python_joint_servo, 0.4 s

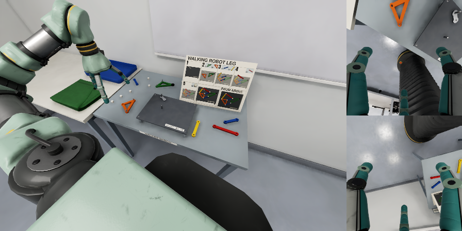R joints 116 58 -82 113 -122 145 127, 384 -302 349, 0 0 -100, 56 83 0, 142, tips 0 -82 147, 71 41 147, -71 41 147. L joints 76 95 -52 112 -132 143 -52, 293 510 265, 0 -6 -100, 96 -30 2, 142, tips 0 82 147, 71 -41 147, -71 -41 147. Torso joints 349. Base. Head 33 50. Camera 89 43 579, 54 35 -76, 54 -84 0
right.servo_j([2.031, 1.020, -1.433, 1.976, -2.122, 2.526, 2.222])
right.gripper.move(0.142)
right.move_thumb(0.000, -0.082, 0.147)
right.move_index(0.071, 0.041, 0.147)
right.move_middle(-0.071, 0.041, 0.147)
left.servo_j([1.327, 1.652, -0.902, 1.958, -2.308, 2.499, -0.913])
left.gripper.move(0.142)
left.move_thumb(0.000, 0.082, 0.147)
left.move_index(0.071, -0.041, 0.147)
left.move_middle(-0.071, -0.041, 0.147)
torso.move(0.349)
base.move(0.000, 0.000, 0.000)
head.move(0.573, 0.865)

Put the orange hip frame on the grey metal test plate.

right.servo_j([2.034, 1.019, -1.434, 1.975, -2.122, 2.528, 2.221])
left.servo_j([1.379, 1.568, -0.922, 1.949, -2.456, 2.629, -0.789])
torso.move(0.348)
